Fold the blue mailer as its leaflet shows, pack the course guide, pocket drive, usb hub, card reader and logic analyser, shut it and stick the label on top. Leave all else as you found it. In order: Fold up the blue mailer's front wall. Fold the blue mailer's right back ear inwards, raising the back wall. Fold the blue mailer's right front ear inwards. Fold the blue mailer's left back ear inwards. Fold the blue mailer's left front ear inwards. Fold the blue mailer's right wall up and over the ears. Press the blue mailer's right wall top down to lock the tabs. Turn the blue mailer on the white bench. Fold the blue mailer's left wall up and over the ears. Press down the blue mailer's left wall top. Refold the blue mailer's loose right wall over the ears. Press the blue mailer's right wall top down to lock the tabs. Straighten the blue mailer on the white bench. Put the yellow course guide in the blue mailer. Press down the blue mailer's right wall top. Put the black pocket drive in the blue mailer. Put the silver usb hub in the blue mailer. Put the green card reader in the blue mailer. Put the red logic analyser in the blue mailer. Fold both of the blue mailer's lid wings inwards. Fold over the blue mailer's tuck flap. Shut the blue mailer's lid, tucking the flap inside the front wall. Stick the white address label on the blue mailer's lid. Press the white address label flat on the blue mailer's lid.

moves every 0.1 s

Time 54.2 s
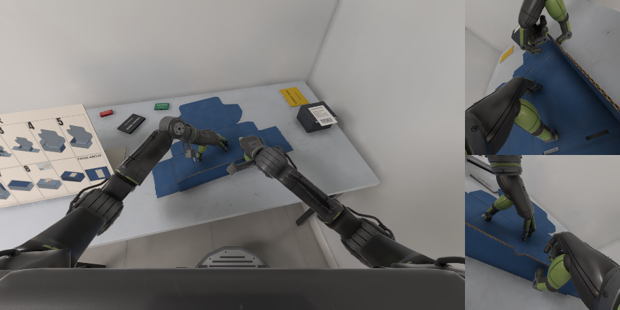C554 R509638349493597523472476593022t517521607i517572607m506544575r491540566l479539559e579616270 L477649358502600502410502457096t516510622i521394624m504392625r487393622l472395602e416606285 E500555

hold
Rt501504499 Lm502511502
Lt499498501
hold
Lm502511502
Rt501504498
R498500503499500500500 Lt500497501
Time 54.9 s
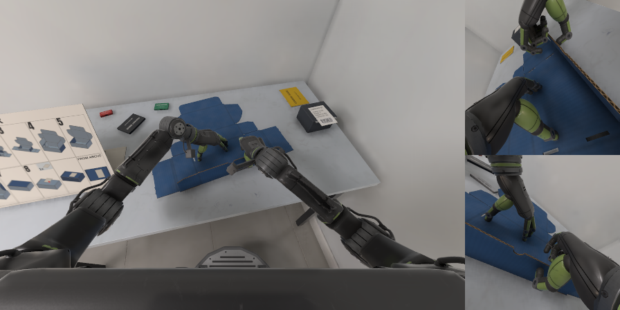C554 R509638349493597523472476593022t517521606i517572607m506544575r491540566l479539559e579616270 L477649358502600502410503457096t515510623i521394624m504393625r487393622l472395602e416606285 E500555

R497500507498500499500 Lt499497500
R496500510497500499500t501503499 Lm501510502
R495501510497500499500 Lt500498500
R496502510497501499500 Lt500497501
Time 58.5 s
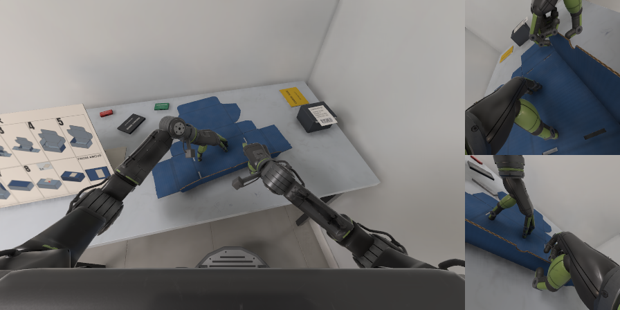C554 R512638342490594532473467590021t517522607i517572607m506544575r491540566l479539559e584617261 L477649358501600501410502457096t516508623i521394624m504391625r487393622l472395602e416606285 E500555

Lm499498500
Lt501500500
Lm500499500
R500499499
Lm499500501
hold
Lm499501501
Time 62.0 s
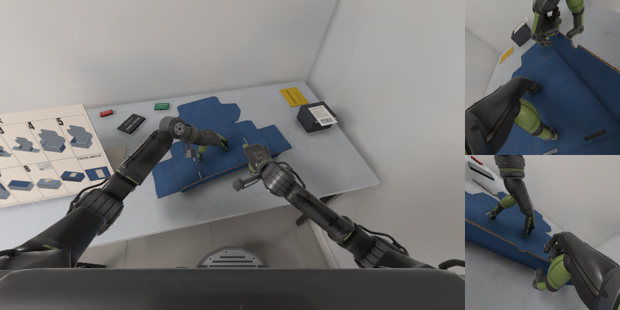C554 R512638342490594532473467590021t517522607i517572607m506544575r491540566l479539559e584617260 L477649358502600502410502457096t515509623i521394624m504393625r487393622l472395602e416606285 E500555

hold
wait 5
R496498508499500499500 Lm500508501
R493496517497500499500
R492496519495500498500
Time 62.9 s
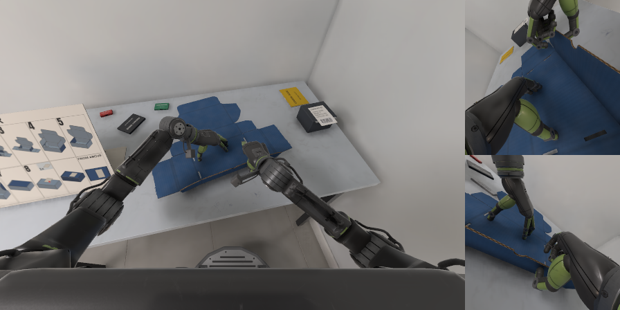C554 R511638346491595530473469591022t517521607i517572607m506544575r491540566l479539559e582617264 L477649358502600502410502457096t515510623i521394624m504393625r487393622l472395602e416606285 E500555

R493497516494500498500 Lt501498500
R493499514495500498500 Lm500508502
R494501514495500499500e492494520
R494502514495500499500 Lm500509502
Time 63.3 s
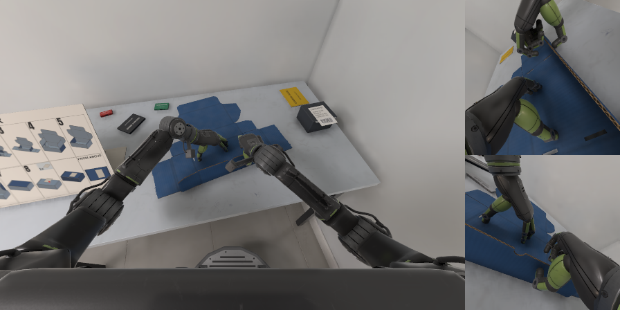C554 R508638352493597522472477593022t516521607i517572607m506544575r491540566l479539559e577615273 L477649358502600502409502458096t515510622i521394624m504393625r487393622l472395602e416606285 E500555

R494504514495500498500
R494505512495500498500
R495505511495500499500
R495505510496500499500
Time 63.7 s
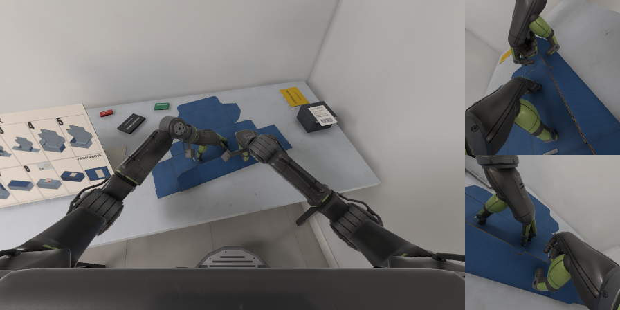C554 R506640357496599514472485595022t517521607i517572607m506544575r491540566l479539559e573613279 L477648358502600502409502458096t515510622i521394624m504393625r487393622l472395602e416606285 E500555

R495505508497500499500t500501499
R496504506498500499500
R497504504498500500500 Lm501510502
hold
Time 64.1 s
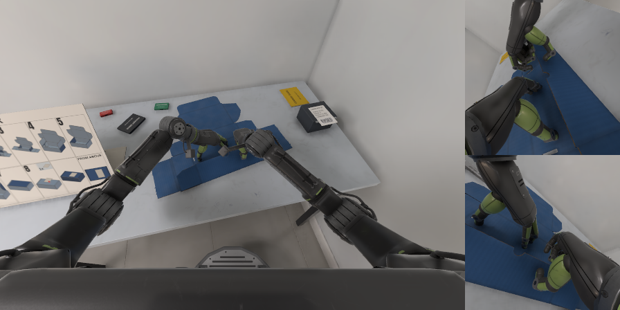C554 R504642360497599510471489595022t516521606i517572607m506544575r491540566l479539559e570612282 L477648358502600502410502458096t515510622i521394624m504393625r487393622l472395602e416606285 E500555

hold
Rt501501500
hold
hold
hold
hold
hold
Rt502501500
Lm500511502
hold
hold
Rt501501501
hold
Rt501502501
hold
hold
hold
Rt502502500
hold
hold
Rt502503500 Lm501511502
hold
hold
hold
hold
hold
hold
hold
hold
hold
Rt502504500
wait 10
Lt500498500
Rt502505499
hold
hold
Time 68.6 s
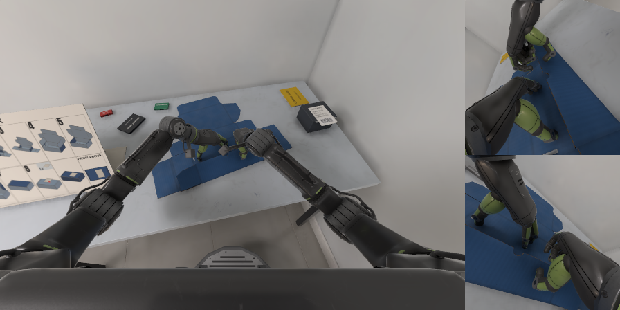C554 R504642360497599510471490595021t517522606i517572607m506544575r491540566l479539559e570612282 L477648358502600502410503457096t516509622i521394624m504394625r487393622l472395602e416606285 E500555

Rt502504500
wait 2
Lm500510501
R500499498501500500500 Lm500509501
R502495494503500500500
R505491488505500501500
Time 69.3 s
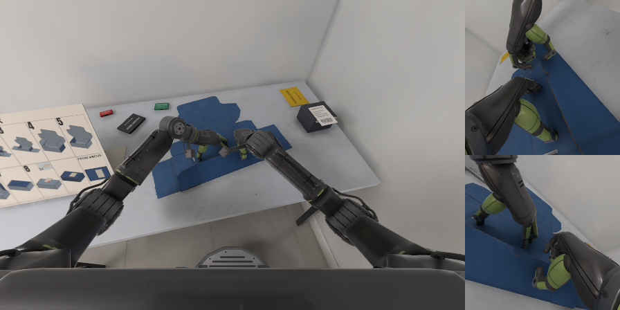C554 R505641358496599513471487595020t518523606i517572607m506544575r491540566l479539559e571612281 L478648358502600502410503457096t516509622i521394624m504395625r487393622l472395602e416606285 E500555

R507489483507500502500
R509490480508500503500t500501500
R509494478508500503500t500500501
R509497478508500502500t499499501 Lm501508502
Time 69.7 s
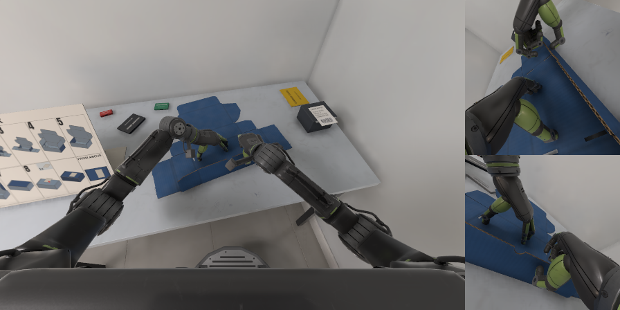C554 R509637350492597524472475593018t518524607i517572607m506544575r491540566l479539559e577615273 L477648358502600502410503457096t515509622i521394624m504394625r487393622l472395602e416606285 E500555

R508500479508500502500t499498500
R507503481507500502500t499498500
R507505484506500502500t499498500
R505505488505500501500
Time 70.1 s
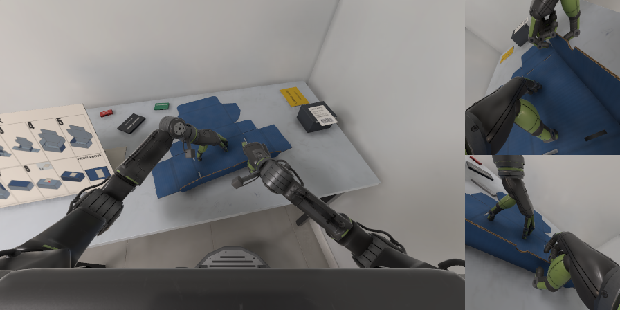C554 R512639344490594533473465590021t517522607i517572607m506544575r491540566l479539559e583617262 L477648358502600502410503457096t516509622i521394624m504394625r487393622l472395602e416606285 E500555

R502503494
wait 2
Lm500508502
R500499499
Lm500507502
hold
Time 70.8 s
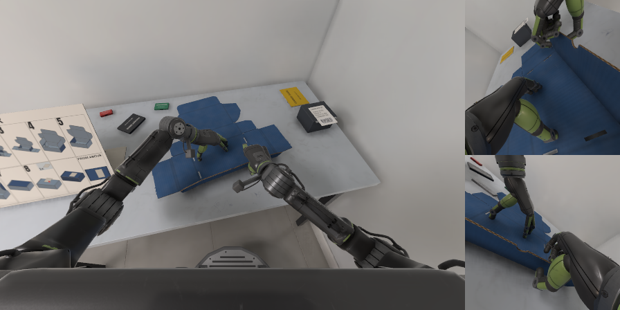C554 R512639343490593535473464589021t517522607i517572607m506544575r491540566l479539559e584618259 L477648358502600502410503457096t516509622i521394624m504394625r487393622l472395602e416606285 E500555

hold
hold
hold
hold
hold
hold
Lm500506501
hold
hold
hold
Lm501506501
hold
hold
hold
hold
hold
Lm500505502
hold
hold
hold
hold
hold
hold
hold
Lm500505501
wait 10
Rt500499500i500501501
Rt501497504i499504507m500500504r499500501
Rt501489513i500514515m499501520r500498512l501499504
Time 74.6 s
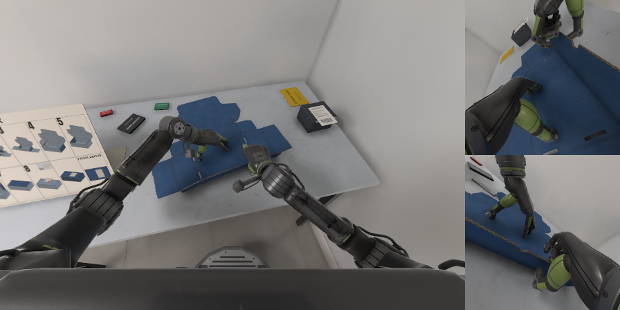C554 R512639343490593535473464589023t517521608i516574610m506543576r490540566l479539559e584618259 L477648358502600502410502457096t516509622i521394624m504394625r487393622l472395602e416606285 E500555

Rt502478516i501525515m498522541r498512540l501501526
Rt498472511i504526508m498555543r497544553l497525546
Rt499479503i505516501m499556536r496565538l491559538
Rt498490499i504506499m499547520r499556516l492559515
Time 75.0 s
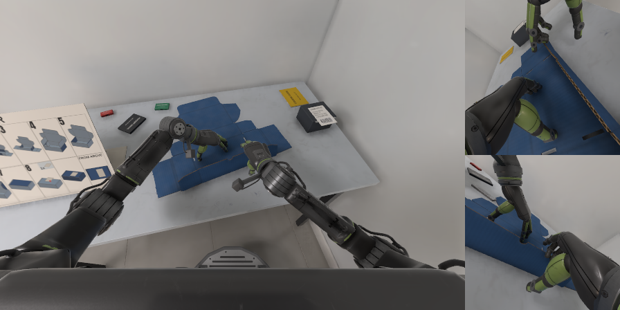C554 R512637343490593535473464589087t517492624i519604624m504584624r487579622l475565608e584618261 L477649359502600502410502457096t515508622i521394624m503393625r487393622l472395602e416606287 E500555

Rt499496499m500528501r501524500l496538495
Rm499524498r501510498l500514494
Rt499499500m500520498l501506497 Lm500504502
Rm500509498r500503500 Lm500503502
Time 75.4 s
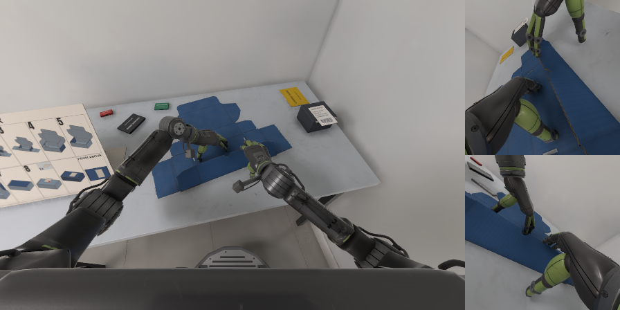C554 R512639343490593535473464589096t515488623i521606624m504615624r488607621l472603603e584618259 L477648358502600502410503457096t516509622i521394624m504394625r487393622l472395602e416606285 E500555

R500499499500499500500t500512501i500485502m500486501r500489500l501493504 L498505498
R499498497499497500500i500483502m500478502r500487500 L499501498
R498498495498495500500t500514500i500484501m500482501r500488500 L499496498
R497500492497494499500t500512500i500499501m500502501r500488500l500490504 L499492498t499502501
